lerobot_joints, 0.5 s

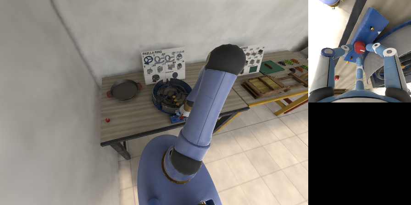R joints 38 32 5 136 -10 1 -24, 364 -185 65, 17 -6 -98, 98 0 17, 38, tips 0 -27 146, 23 13 146, -24 13 147. Torso joints 594. Base. Camera 11 133 809, 57 -15 -81, -25 -97 0
{"j1.pos": 37.7, "j2.pos": 32.0, "j3.pos": 5.1, "j4.pos": 136.4, "j5.pos": -9.6, "j6.pos": 1.4, "j7.pos": -23.6, "grip.pos": 27, "thumb_x.pos": 0.0, "thumb_y.pos": -27.1, "thumb_z.pos": 146.3, "index_x.pos": 23.5, "index_y.pos": 13.4, "index_z.pos": 146.1, "middle_x.pos": -23.6, "middle_y.pos": 13.2, "middle_z.pos": 147.0, "t1.pos": 594.1, "forward.pos": 0.0, "left.pos": 0.0, "turn_left.pos": 0.0}

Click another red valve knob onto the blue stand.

{"j1.pos": 69.0, "j2.pos": 36.0, "j3.pos": 27.2, "j4.pos": 116.5, "j5.pos": -21.5, "j6.pos": 28.3, "j7.pos": -58.0, "grip.pos": 30, "thumb_x.pos": 0.0, "thumb_y.pos": -30.1, "thumb_z.pos": 146.3, "index_x.pos": 25.5, "index_y.pos": 15.4, "index_z.pos": 146.1, "middle_x.pos": -25.6, "middle_y.pos": 15.2, "middle_z.pos": 146.0, "t1.pos": 594.0, "forward.pos": 0.0, "left.pos": 0.0, "turn_left.pos": 0.0}
